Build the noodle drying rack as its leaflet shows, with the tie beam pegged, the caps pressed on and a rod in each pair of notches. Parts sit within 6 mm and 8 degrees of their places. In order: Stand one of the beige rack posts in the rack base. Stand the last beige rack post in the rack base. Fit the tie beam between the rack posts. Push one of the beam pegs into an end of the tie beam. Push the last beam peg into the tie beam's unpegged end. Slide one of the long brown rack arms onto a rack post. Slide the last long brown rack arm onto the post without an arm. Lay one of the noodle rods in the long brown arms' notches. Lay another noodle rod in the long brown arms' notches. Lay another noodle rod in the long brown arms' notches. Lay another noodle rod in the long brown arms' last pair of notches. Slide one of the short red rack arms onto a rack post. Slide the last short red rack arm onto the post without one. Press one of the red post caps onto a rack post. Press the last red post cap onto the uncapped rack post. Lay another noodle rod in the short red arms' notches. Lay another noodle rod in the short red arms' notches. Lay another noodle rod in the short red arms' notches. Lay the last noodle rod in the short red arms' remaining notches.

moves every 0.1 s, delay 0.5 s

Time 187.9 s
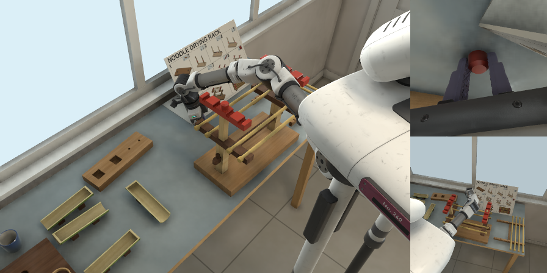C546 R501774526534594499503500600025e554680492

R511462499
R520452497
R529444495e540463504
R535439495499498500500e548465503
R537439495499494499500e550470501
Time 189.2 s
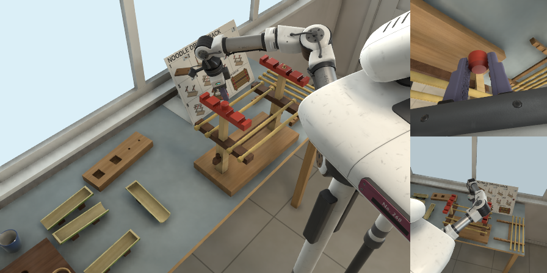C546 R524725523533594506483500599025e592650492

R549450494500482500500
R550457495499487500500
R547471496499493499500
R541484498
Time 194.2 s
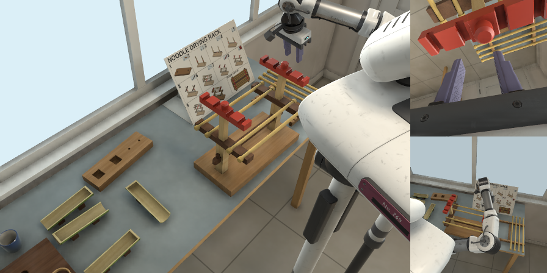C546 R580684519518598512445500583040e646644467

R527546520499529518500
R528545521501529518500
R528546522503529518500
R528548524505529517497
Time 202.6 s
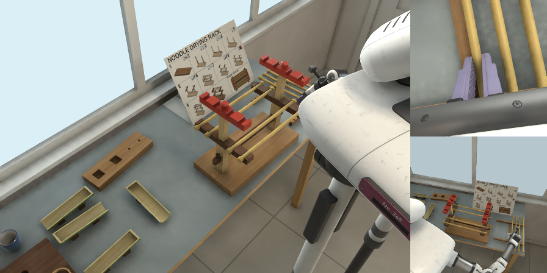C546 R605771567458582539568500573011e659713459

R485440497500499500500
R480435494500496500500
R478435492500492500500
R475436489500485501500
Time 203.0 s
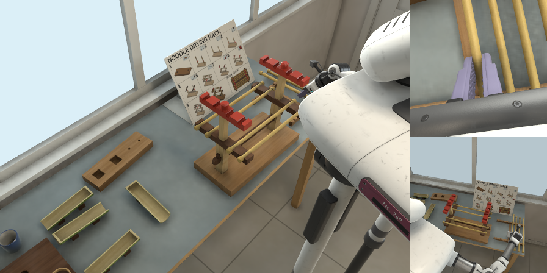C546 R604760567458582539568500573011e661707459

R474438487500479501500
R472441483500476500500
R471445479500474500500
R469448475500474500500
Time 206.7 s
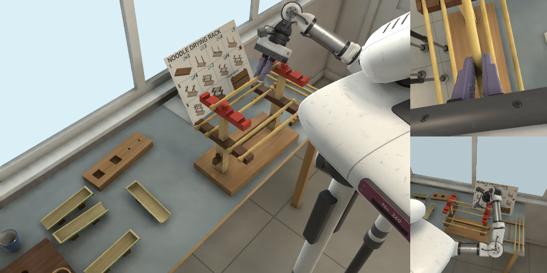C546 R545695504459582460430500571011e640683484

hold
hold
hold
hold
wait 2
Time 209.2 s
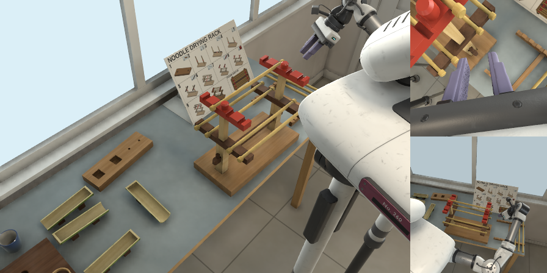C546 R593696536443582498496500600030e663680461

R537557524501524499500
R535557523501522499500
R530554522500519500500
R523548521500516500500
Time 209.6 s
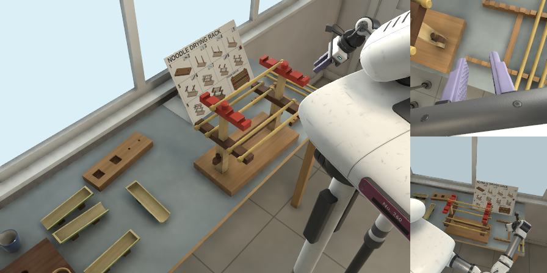C546 R609717545446582519534501594026e669690450

R513537516
R505524511500504499500
R500511505
R499504502
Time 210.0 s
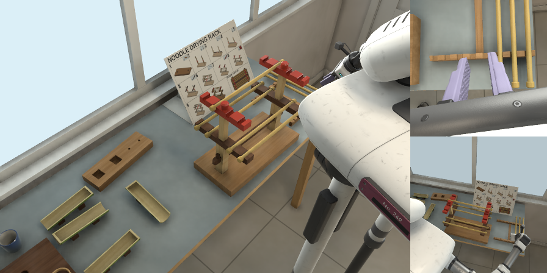C546 R623740554454582535561501579026e670700446

hold
hold
R496505503
R491511508
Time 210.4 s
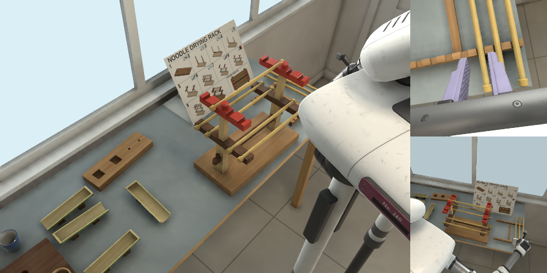C546 R627751559458582538568501573026e668704448

R484521514
R480526518501500500500
R477530520
R479529520
R482524517
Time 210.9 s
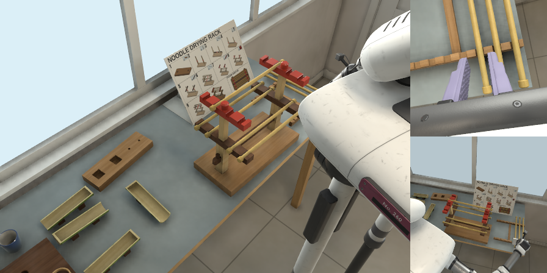C546 R626752560458582538568500573026e667705449

R486519514
R490514510
R493510507
R496505504
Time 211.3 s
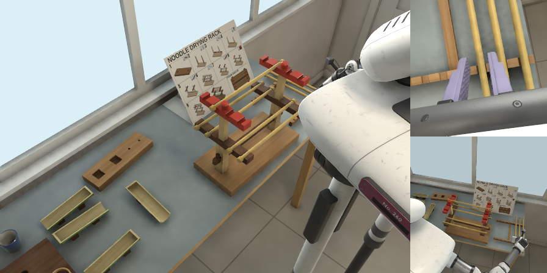C546 R618763567458582539568500574026e661710457

hold
R500500500
R500500500500501500474
hold
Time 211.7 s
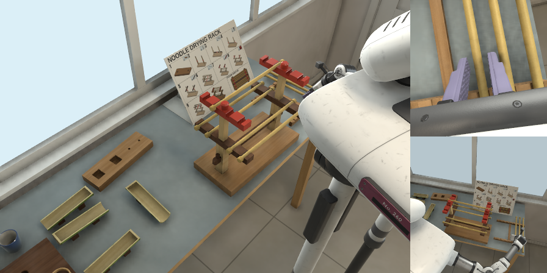C546 R612770572458582539568500574026e657713462

hold
hold
hold
hold
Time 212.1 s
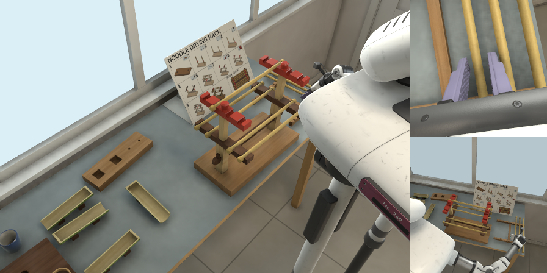C546 R612771573458582539568500573026e656713462

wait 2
R499491499
R499480499
R497468498
R496460497
R492450494
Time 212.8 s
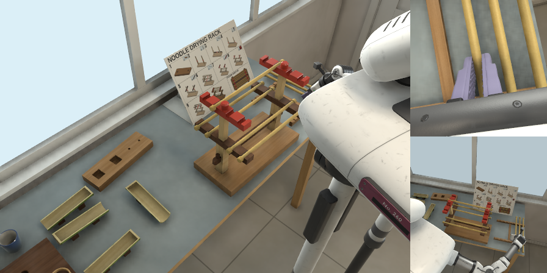C546 R612771573458582539568500573011e657713462

R489441490
R485437485
R483437482500498501500
R481439479500493501500
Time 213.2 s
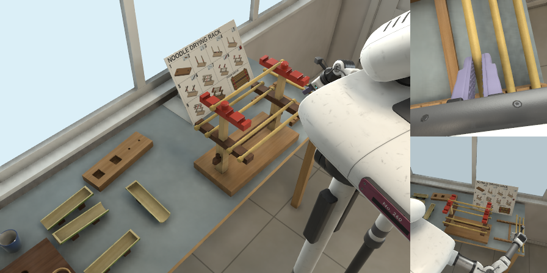C546 R610760572459582539568500573011e659707462

R480440476500486501500
R478440473500480500500
R476441470499477500500
R475443468499475500500
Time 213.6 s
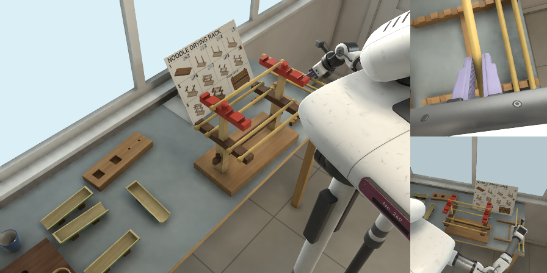C546 R605736567458582539568499573011e663695460

R476447466499474501500
R478452464500473501500
R478457462500473501500
R478461459500473500500
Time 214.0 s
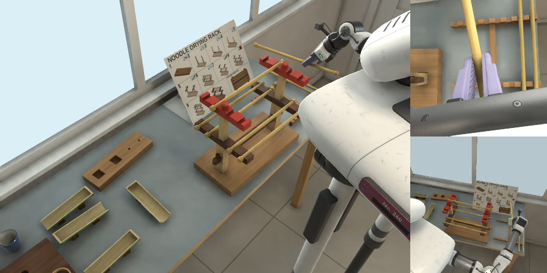C546 R597712556450582529549499587011e664685460

R477464457499474500500
R477469454499474500500
R478473452499473501500
R478478449500473501500
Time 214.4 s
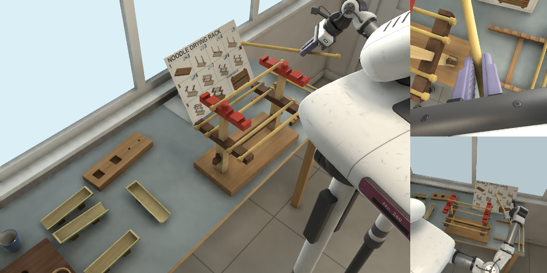C546 R588692542443582509516500599011e662678462

R478483447500475501500
R477490445499476500500
R477498444499476500500e496502505
R479508446499478501500
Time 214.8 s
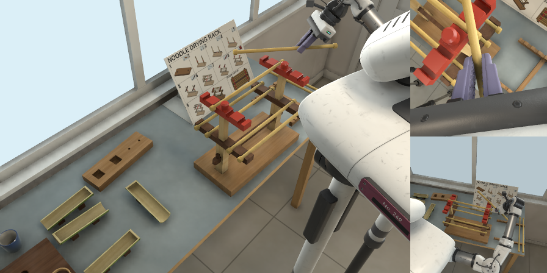C546 R579680523444582489480500598011e659673465

R482517451499480501500
R487524463499484501500
R491528476499488500500
R495527488499493501500
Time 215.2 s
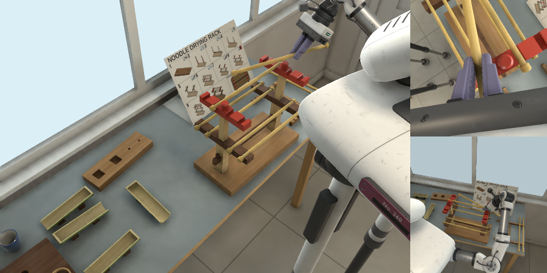C546 R570675502451582471449500586011e657673467

R498522495
R500512498
hold
R500500500
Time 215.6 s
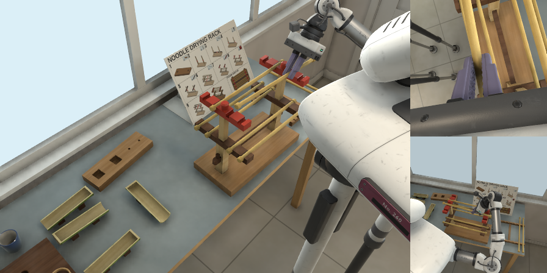C546 R565684486459582461431500573011e657680469

hold
hold
R499504502501500499500
R497508504
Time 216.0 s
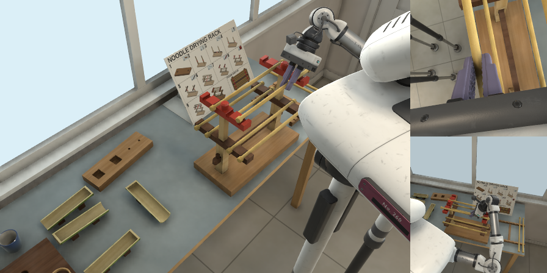C546 R564689485459582459429500571011e657684468

R497511504
R498511502
R500510500e504503496
R500508500e504502496
R500505500e502502498
hold
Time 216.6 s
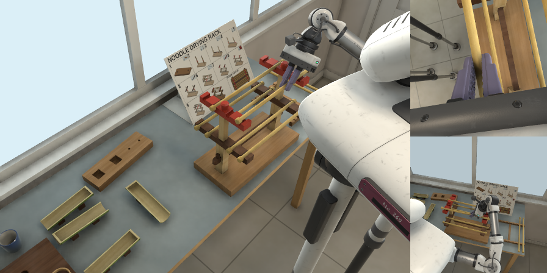C546 R563691486460582460429500571011e657685469

hold
hold
hold
R500500500500501500515
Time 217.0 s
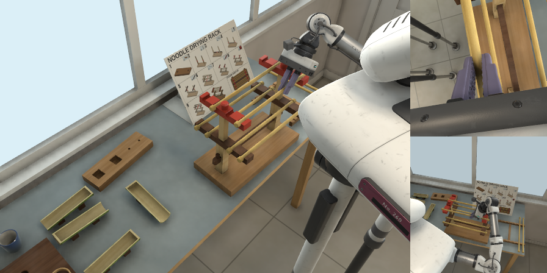C546 R563695486460582460429500571011e657686468

R500500500500501500511
hold
hold
hold
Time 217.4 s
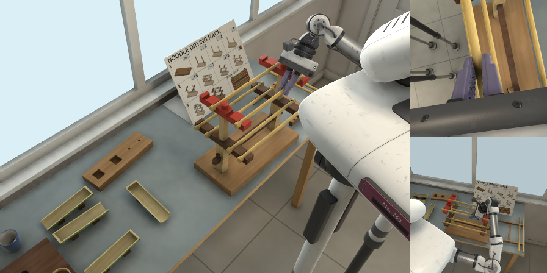C546 R563695486460582460429500571011e657686468

hold
hold
hold
R504493504
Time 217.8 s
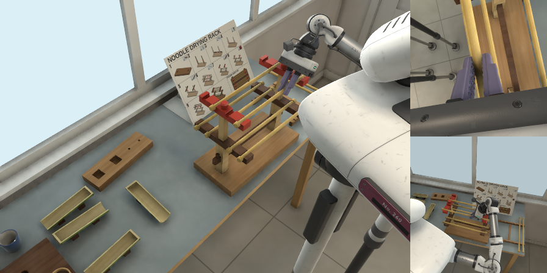C546 R563695486459582460430500571022e657686468

R509485508
R516477514500503500500
R523474519500507500500e509477488
R531478527500511500500e514472480
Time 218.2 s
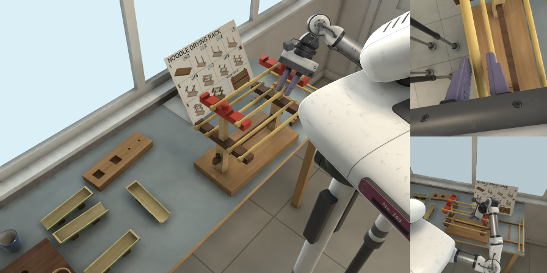C546 R563695486459582460430500571022e657686468

R538485533500515500504e515480478
R543496539500518500500e514493479
R546505542500521500500
R548515544500523500500
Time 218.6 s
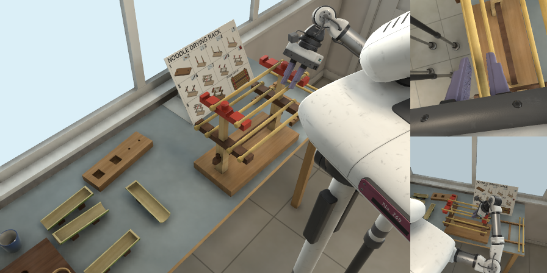C546 R569688491458582462433500574022e659681466

R548521545500524500500
R544530546500526499500
R539537546500527499500
R536543544500527500503
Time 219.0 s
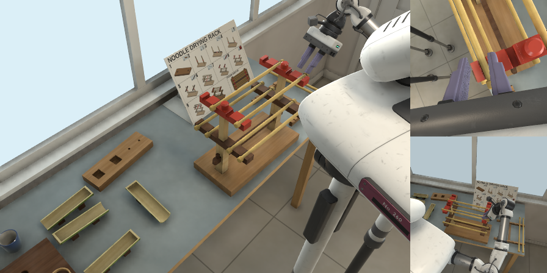C546 R585685506450582473452500588026e665677458

R534546542501527500500
R532550540501528499500e506519487
R530553538501528499500e504518491
R529554538501527500500
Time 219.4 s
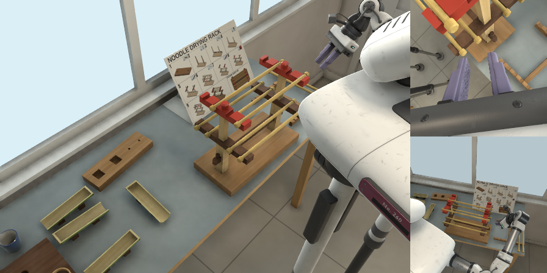C546 R603695524443582491486501599026e668682452

R528554538501525500497
R528555537501524500500
R527555535500523500500
R523551533500520499500
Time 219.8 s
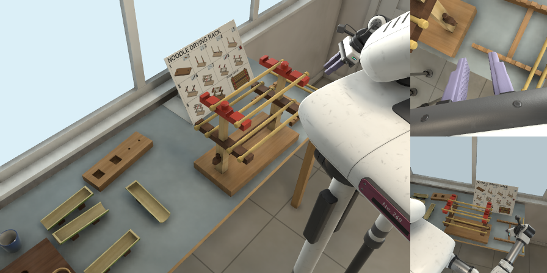C546 R617715540444582512523501597029e671690448

R516544530501516499500
R507532524501511499500
R501522516501507500500
R498510509
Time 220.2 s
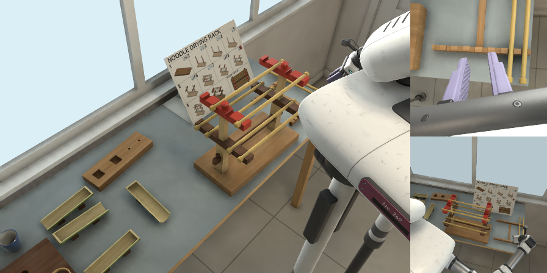C546 R628736554451582530553501585026e669699448

hold
R499500501
hold
hold
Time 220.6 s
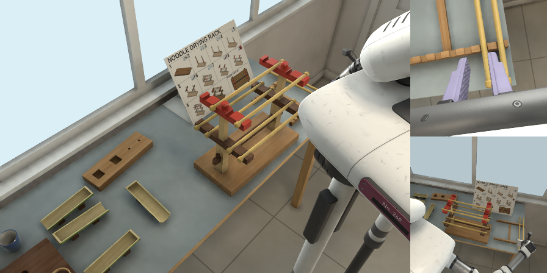C546 R633750564457582538567500575026e666704452

hold
R496505504500501500500
R491512508
R484521515
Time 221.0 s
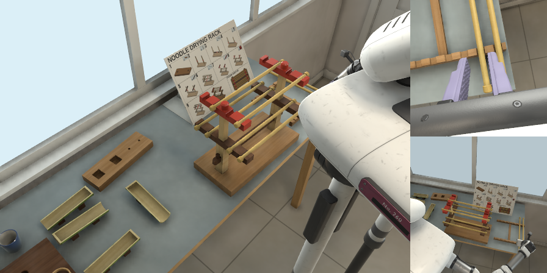C546 R632751565457582539567500574026e666705452

R479527519
R477530522
R478529521
R482524517
R486520513
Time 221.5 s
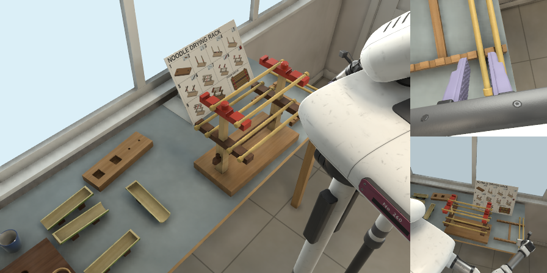C546 R630754567458582539568500573026e664706455

R490514510
R492510508
R495505504
hold
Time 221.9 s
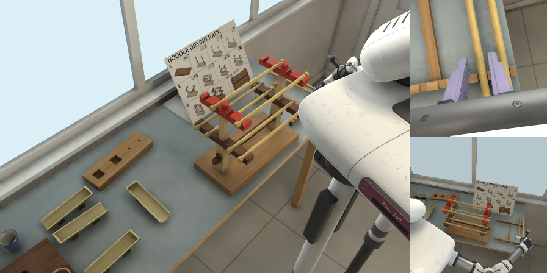C546 R621765575458582539568500574026e656711464

R500500500
R500500500500501500474
hold
hold
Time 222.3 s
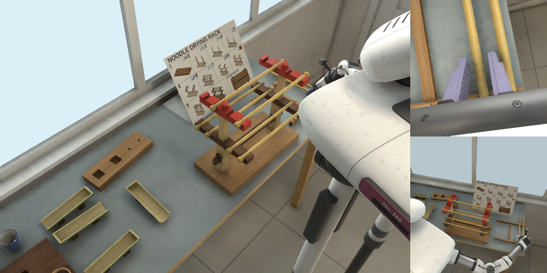C546 R617771579458582539568500573026e653713467

hold
hold
hold
hold
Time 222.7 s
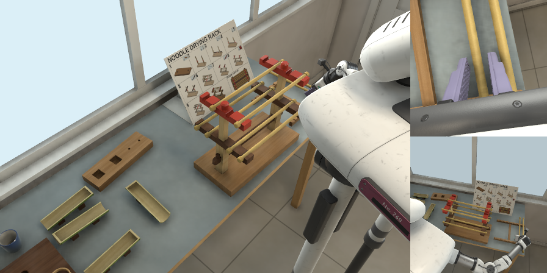C546 R617771579458582539569500573026e653713467

hold
R500491501
R499481501
R494469499
R487462496
R478452493500499500500
R471445489
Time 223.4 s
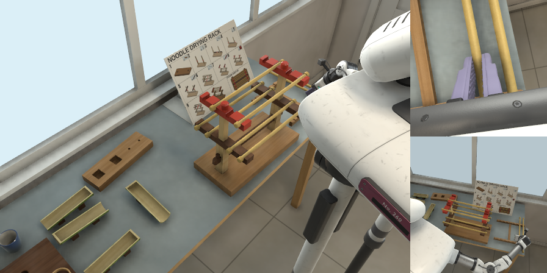C546 R617771579458582539569500573011e653712467

R465442486500495500500
R463444482500490500500
R462445480500483500500
R462445479500478500500
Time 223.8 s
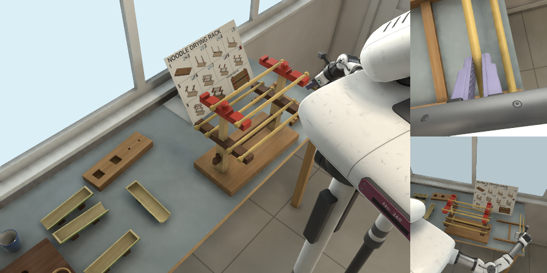C546 R614758578458582539569500573011e656705466

R462446477499475501500
R462447474499474501500
R462448473500473501500
R463450473500473500500
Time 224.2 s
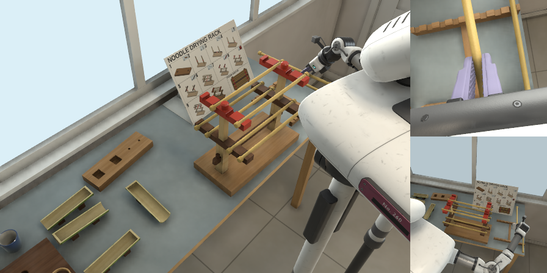C546 R600736572455582536562499579011e658694467

R463453472500473500500
R463457471499473500500
R463460468499473501500
R463463466500473501500
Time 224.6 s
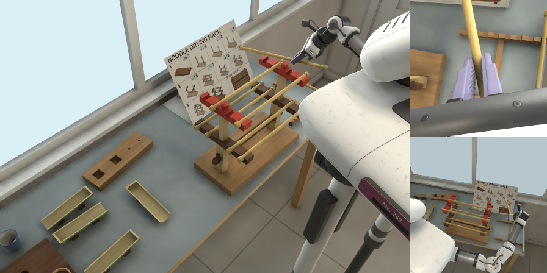C546 R585714562446582519532500595011e653685472

R462467462500473500500
R461471459500473500500
R461476456500475500500
R462483454499476500500
